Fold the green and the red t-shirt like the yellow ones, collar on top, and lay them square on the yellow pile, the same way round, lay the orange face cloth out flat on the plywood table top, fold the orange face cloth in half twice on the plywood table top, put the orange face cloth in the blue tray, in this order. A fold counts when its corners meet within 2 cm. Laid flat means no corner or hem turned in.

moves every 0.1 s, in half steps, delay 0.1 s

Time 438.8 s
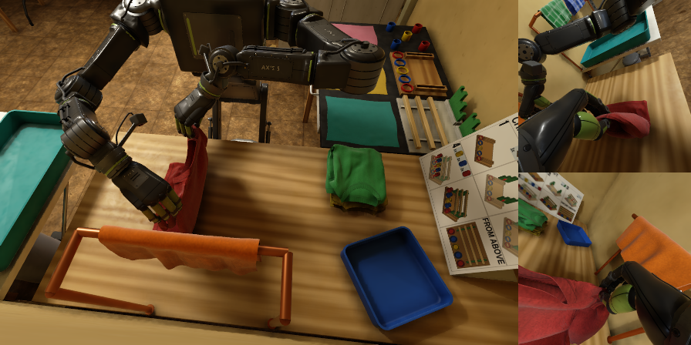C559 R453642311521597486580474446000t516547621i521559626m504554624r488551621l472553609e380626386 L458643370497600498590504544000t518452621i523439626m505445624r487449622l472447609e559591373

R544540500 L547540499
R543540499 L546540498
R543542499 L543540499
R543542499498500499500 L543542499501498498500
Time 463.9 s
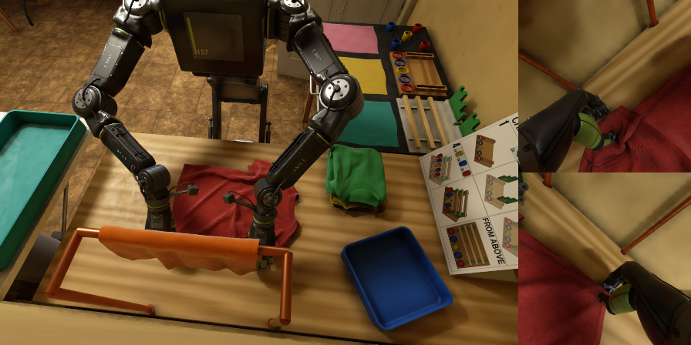C559 R435698309501600499498499400000t515543623i519558626m503556625r488551622l472553610e382635389 L499697299500600500517500599032t515475624i521429625m504428625r487430621l473428610e551609369

Lt500489498i500506499m500503499r500504500l500504499
L499500502t500499500i500501500m500501500r500504500l500504500
L499502502t500496499i500503500m500503500r500503500l500503500
L499504502t500497499i500503499m500503500r500503500l500503500
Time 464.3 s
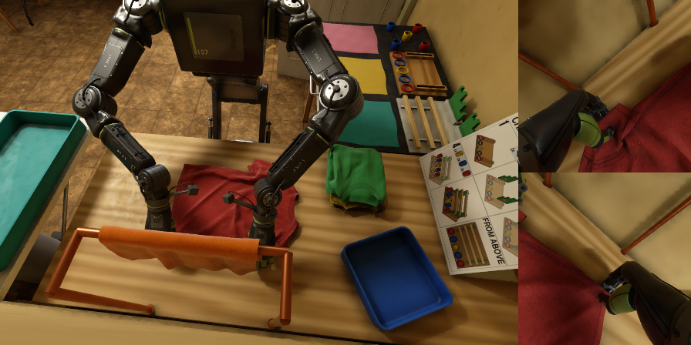C559 R435698309501600499498499400000t515543623i519558626m503556625r488551622l472553610e382635389 L499697299500600500517500599022t515469623i521433625m504431625r487434621l473433609e551609369

L499504502t500497500i500503500m500502500
L499504502t500500501i500501500r500502500l500502500
L499504502t500502501
L500506503m500501500r500502500l500502500
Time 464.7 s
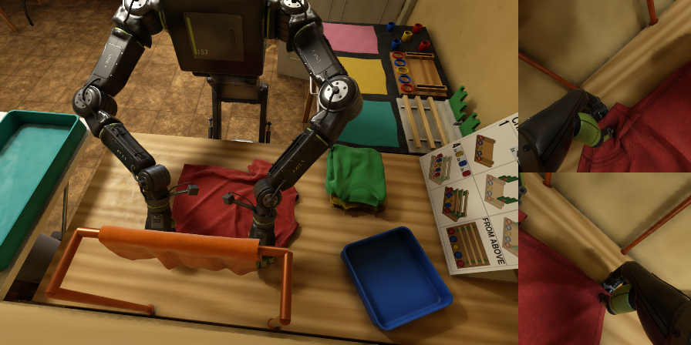C559 R435698309501600499498499400000t515543623i519558626m503556625r488551622l472553610e382635389 L499698299500600500517500599019t515468624i521435625m504433625r487437621l473436609e550610369

Lt500502500
hold
Lt500503501
Lr500499501l500499500
Lt500501501i500502500m500503500r500498500l500498500
Lt500496499i500503499m500502499r500501500l500501500
Lt501487496i500507498m500504499
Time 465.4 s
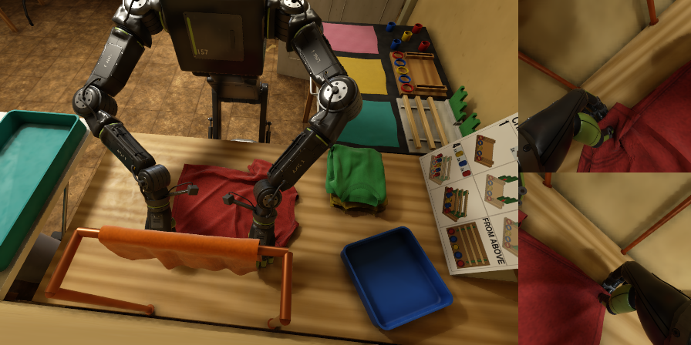C559 R435698310501600499498499400000t515543623i519558626m503556625r488551622l472553610e382635389 L499698299500600500517500599016t515468623i521437625m504436625r487438621l472436609e550610369

Lt502483494i500509497m500504498
Lt502483494i500508498m500504499r500501500
L499502502t502483493i499510497m500505499r500501500l500501500
L499502502
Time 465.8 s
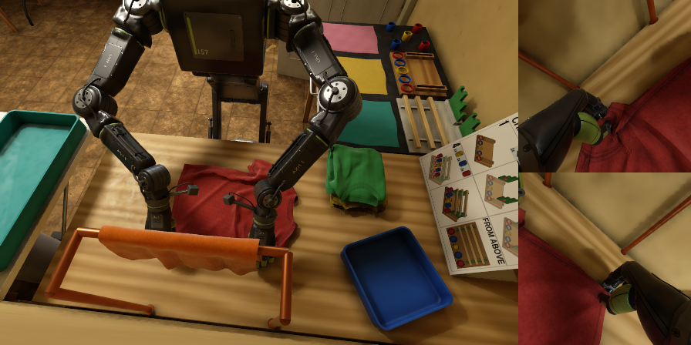C559 R435698309501600499498499400000t515543623i519558626m503556625r488551622l472553610e382635389 L499699299500600500517500599002t516457620i521441624m504439624r487440621l472438609e550610369

Lm500505499r500502500l500502500
L499504502t502487495i500510497r500503500l500502500
Lt501489496i500509497l500503500
Lt502487495i500510497
Lt502484493i499512496m500505498r500501500
Lt502482492i499513496r500501500
Lt502481491i499514495m500506498
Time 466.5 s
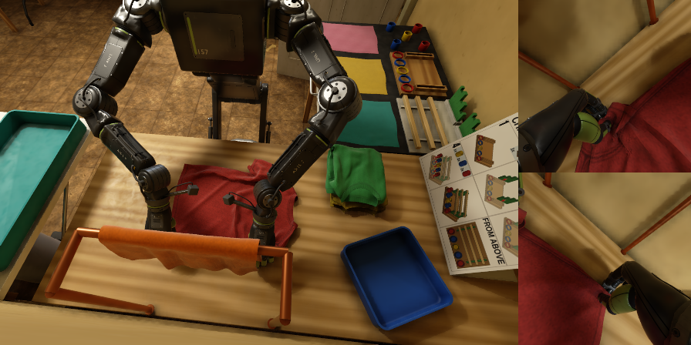C559 R435698309501600499498499400000t515543623i519558626m503556625r488551622l472553610e382635389 L499699299500600500517500599001t516457621i520441625m504441624r487444621l472442609e550610369

L500504503t503480491r500501500l500501500
Li500515494m501507498r500501500
Lt503479490r500502500
Ll500501500
Li499516494m500507497l500501500
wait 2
R495502504499500502500 L498494506497500500500t502478490l500501500
R495494504496500502500 L499484509494500501500r500501500
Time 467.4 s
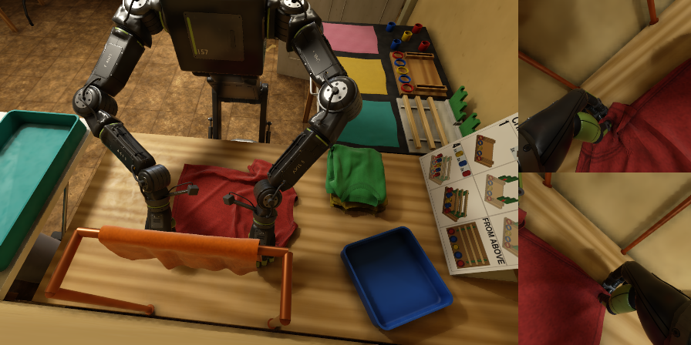C559 R435698310501600499498499400000t515543623i519558626m503556625r488551622l472553610e382635389 L499698300500600499517501599000t517457621i522441625m504442624r487446621l472444609e551610369

R495484507492498501500 L501470513492500501500m501507497
R499474509487498501500 L503460517487502501500t502478489i498518493m501508497l500501500
R499470512484498501500 L504458522484502501500r500501500
R498472513484498501500 L506460526485502504500
